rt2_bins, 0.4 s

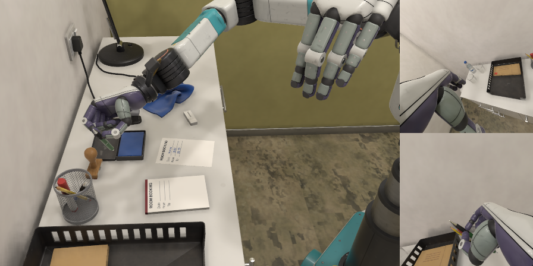R 612 -492 193, 75 45 -48, 51 -86 0, 0, tips 18 37 104, 19 55 104, 7 33 73, -8 29 66, -17 31 58. L 513 -89 482, 0 0 -100, -100 0 0, 93, tips 15 10 122, 21 -103 119, 4 -105 123, -13 -106 119, -28 -102 98. Camera 933 90 724, -57 -53 -63, -68 73 0

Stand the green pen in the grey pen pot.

0 138 119 143 156 92 120 255 128 128 128 128 128 128 128 128 128 128 128 128 128 128 128 128 128 128 128 128 128 0 128 128 128 128 128 128 128 128 128 128 128 128 128 128 128
